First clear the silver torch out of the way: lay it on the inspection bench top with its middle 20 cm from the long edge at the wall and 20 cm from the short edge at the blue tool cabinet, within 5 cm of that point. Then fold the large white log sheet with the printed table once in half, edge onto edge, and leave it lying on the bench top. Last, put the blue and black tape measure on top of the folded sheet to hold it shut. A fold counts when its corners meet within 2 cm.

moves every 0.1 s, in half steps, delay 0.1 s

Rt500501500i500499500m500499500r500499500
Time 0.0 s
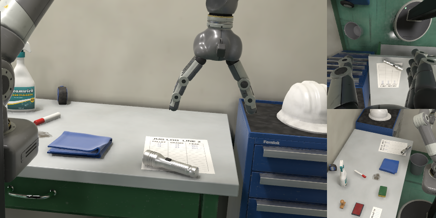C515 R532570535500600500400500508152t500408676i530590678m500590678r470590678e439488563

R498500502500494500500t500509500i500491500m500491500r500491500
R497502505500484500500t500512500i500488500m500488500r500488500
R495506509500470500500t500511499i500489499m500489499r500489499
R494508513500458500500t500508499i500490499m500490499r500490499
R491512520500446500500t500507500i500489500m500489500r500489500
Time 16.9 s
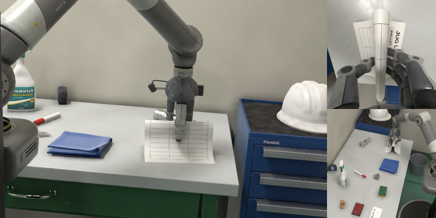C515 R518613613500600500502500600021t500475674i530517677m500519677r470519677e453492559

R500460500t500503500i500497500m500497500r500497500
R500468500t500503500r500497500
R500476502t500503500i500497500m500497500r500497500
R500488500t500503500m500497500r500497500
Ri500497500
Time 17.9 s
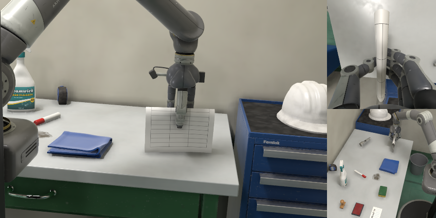C515 R518605613500600500502500600006t500482674i530510677m500511677r470511677e451490557

hold
R500504512t500499500
R499510524t500498501m500500501
R499518533i500500501
R501522538t500498501i500501501m500501501r500501501
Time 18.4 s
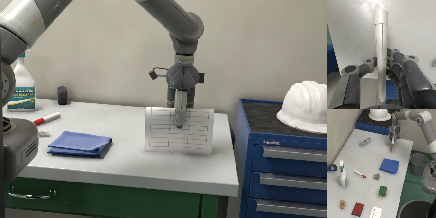C515 R518607618500600500502500600007t500481675i530509677m500511678r470511677e452493560

R502528540t500498501i500503501m500502500r500503501
R502530542t500498501i500507500m500506500r500506501
R500534540t500493501i500514500m500513500r500512500
R499534535t500498500i500508500m500507500r500506500
R499532524t500491500i500513500m500512500r500512500
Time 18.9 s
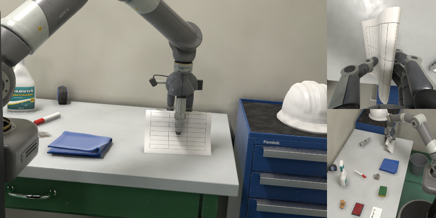C515 R518616629500600500502500600020t500477676i530520678m500520678r470520678e455502567

R501528518t500497500i500504500m500504500r500504500
R502524514502500500500t500489500i500511500m500511500r500511500
R502522512504500499500t500496500i500503500m500503500r500503500
R500520512t500489500i500511500m500511500r500511500
R499518510504500499500t500496500i500503500m500503500r500503500
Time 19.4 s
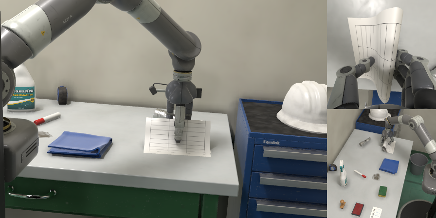C515 R518623633500600501502499600038t500468676i530530678m500530678r470529678e457507570

R499516510t500489500i500511500m500511500r500511500
R499514506504500499500t500497500i500503500m500503500r500503500
R499512508t500489500i500511500m500510500r500511500
R501508508t500497500i500503500m500503500r500503500
R501504510t500489500i500510500m500511500r500511500
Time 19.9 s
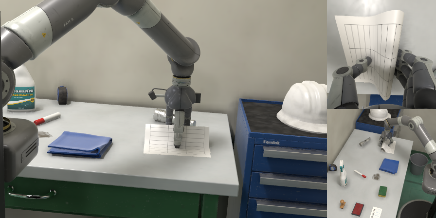C515 R518626635500600504502496600059t500458676i530541678m500540678r470541678e458509571

R499502510t500496500i500503500m500503500r500503500
R500502512t500487500i500510500m500510500r500510500
R500502512t500493500i500503500m500503500r500503500
R499502510t500485499i500511500m500510500r500510500
R499500510500500500500t500480499i500513500m500513500r500513500
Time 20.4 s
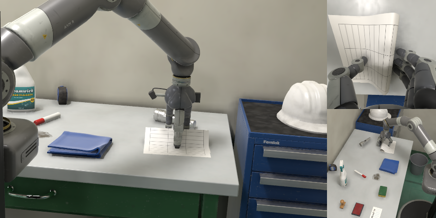C515 R518627638500600503502497600079t500447676i530549678m500549678r470549678e458511573

R501490506496500501500t500480499
R500476502494500501500t500492500
R500464500496500501500t500501501
R499460494t500506501
R500464484
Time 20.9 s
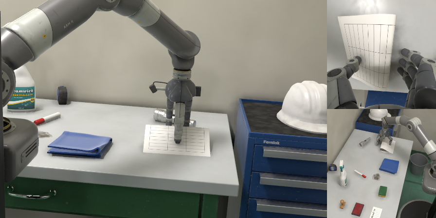C515 R518620639500600500502500600103t500434676i530561678m500561678r470561678e456510573

R501472476t500503500
R501484476
R499494482
R499500490
hold
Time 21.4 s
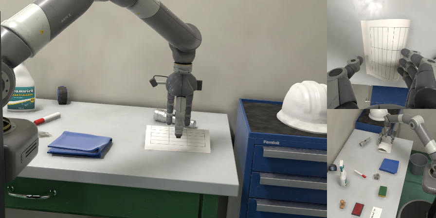C515 R518616634500600500502500600101t500437676i530561678m500561678r470561678e455505570

hold
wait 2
R499516510500498500500
R499532518500496500500
R498542516500496500500
R501542506
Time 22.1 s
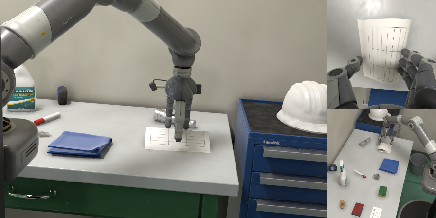C515 R518622636500600500500500600101t500437676i530561678m500561678r470561678e457509572

R500532500
R500522498
R500512500
hold
hold
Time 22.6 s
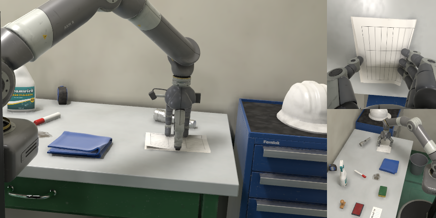C515 R518627636500600501500499600101t500437676i530561678m500561678r470561678e458511573

hold
hold
R496472503t500508500i500492500m500492500r500492500
R489442508t500511500i500488500m500488500r500488500
R476418518t500511500i500488500m500488500r500488500
R466414529t500508500i500488500m500488500r500488500
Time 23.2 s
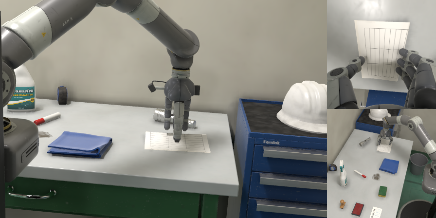C515 R516616638500600501500499600083t500445676i530551678m500551678r470551678e454506572

R452426543503510506500t500505500i500488500m500489500r500488500
R439448551505520509500t500506500i500495500m500495500r500495500
R430472559508526513500t500510500i500495500m500495500r500495500
R423490566510528515500t500503500i500498500m500498500r500498500
R421500568512528514500t500510498i500493499m500493499r500493499
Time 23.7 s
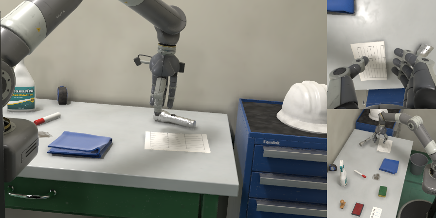C515 R498604653492599507519494598064t500454676i530541678m500541678r470541678e447502574

R419500568512528514500t500501500i500499500m500499500r500499500
R419498566512528514500t500510498i500496499m500495499r500495499
R419500566512528512500t500501500i500502500m500501500r500501500
R419500566512526512500i500501500r500501500
R421500566512526514500t500498501
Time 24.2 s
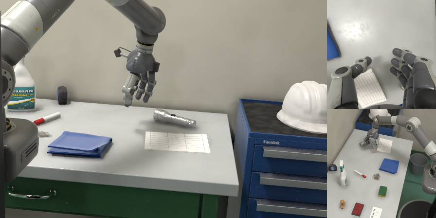C515 R475603672484596521545488588055t500460675i530539678m500538678r470538678e440502578

R421500566512528514500
R419500568514528514500
R419498568514528512500
R419500566512528512500
R419500566512528514500
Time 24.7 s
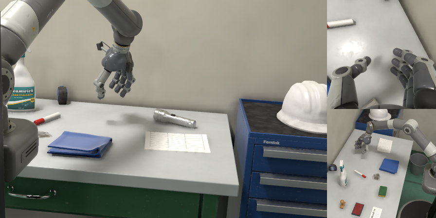C515 R452603692479591536569487571057t500458676i530539678m500539678r470539678e432503582

R421500566514528514500
R421498566514528512500
R419500566512528512500
R419502568512528512500
R419502568514528512500
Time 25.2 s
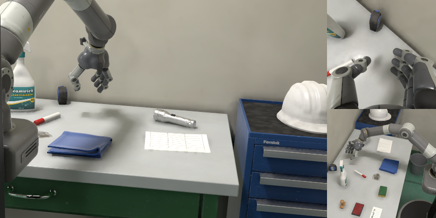C515 R429603711479583551587491549057t500458676i530539678m500539678r470539678e421506588

R417498569514528512500
R419500566514528512500
R424500563512526512500
R433500556512522510500
R453498541509518507500
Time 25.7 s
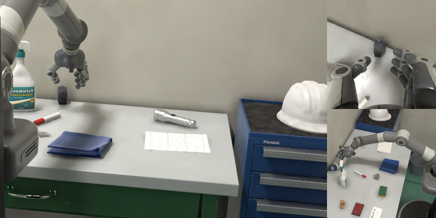C515 R408603729484575564597499525057t500458676i530539678m500539678r470539678e406513594

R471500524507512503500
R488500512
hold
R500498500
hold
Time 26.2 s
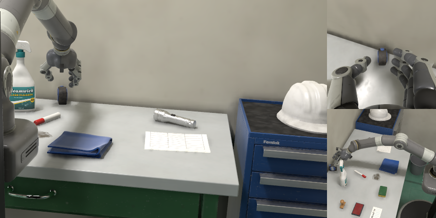C515 R404603732486573567598500520057t500458676i530539678m500539678r470539678e402515595

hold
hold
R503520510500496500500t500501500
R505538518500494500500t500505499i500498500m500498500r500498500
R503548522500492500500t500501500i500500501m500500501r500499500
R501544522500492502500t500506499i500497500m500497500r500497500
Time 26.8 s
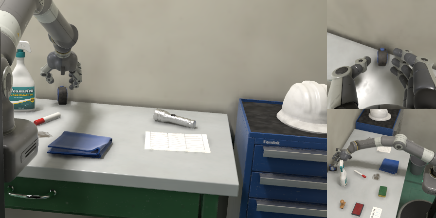C515 R404609735484573566597500523055t500460676i530538678m500538678r470538678e405523598

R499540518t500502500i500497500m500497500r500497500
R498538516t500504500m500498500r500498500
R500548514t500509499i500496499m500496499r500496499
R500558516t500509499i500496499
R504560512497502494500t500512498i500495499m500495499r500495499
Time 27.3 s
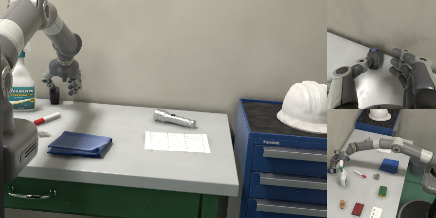C515 R402613739479572566596503527048t500463674i530535678m500535678r470535677e407532601

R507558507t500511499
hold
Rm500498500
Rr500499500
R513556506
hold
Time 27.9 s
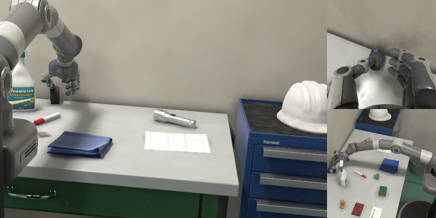C515 R401614739478571567596504527040t500468673i530531677m500530677r470531677e408533602

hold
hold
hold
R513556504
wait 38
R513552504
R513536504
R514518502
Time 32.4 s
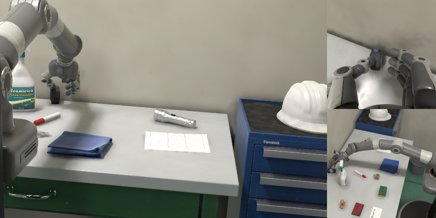C515 R402614740478572566596504527039t500468673i530531677m500530677r470530677e407533601

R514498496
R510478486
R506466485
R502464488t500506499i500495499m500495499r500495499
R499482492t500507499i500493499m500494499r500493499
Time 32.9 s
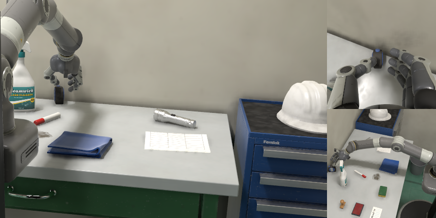C515 R404608737482573566597501526031t500475673i530530677m500530677r470530677e406524599

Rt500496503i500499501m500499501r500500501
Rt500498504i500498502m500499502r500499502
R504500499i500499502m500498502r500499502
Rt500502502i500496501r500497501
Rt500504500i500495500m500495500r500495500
